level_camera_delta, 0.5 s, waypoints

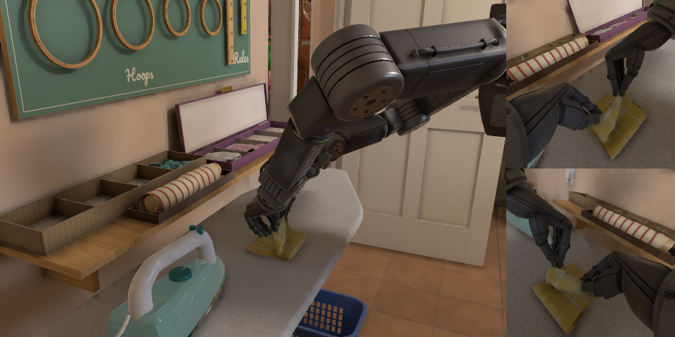R 68 418 958, -7 91 -41, -99 -2 11, 0, tips 14 35 105, 23 42 105, 3 38 106, -10 38 102, -24 40 92. L 41 417 887, 28 91 30, 72 1 -69, 0, tips 13 -34 105, 22 -41 105, 2 -40 106, -10 -38 102, -23 -40 92. Base. Camera 1366, 0 30 95, 100 0 0

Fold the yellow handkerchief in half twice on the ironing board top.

R476524512499497493500t501524489i493487494m501494497r500500500l500500500 L474525511494503495500t502476489i493512495m502507496l500500500 B500500500
